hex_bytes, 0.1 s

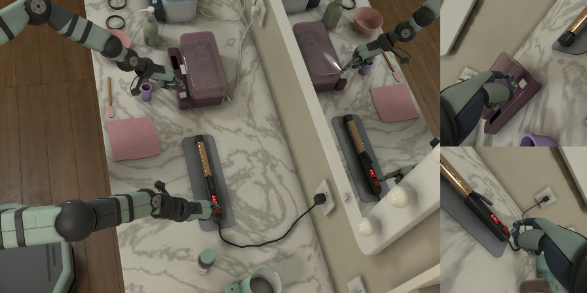R 120 1398 540, 17 98 4, 96 -18 22, 0, tips 28 66 79, 24 92 102, 5 33 54, -8 31 50. L -1 1384 971, 17 98 4, -96 17 -22, 0, tips 27 -65 79, 24 -92 102, 4 -34 54, -8 -32 49. Camera 1461, 11 87 48, 99 -12 0

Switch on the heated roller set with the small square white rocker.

800800800800800800FFF800800800800800800800800800800800800805819851800800800FFF800800800800800800800800800800800800
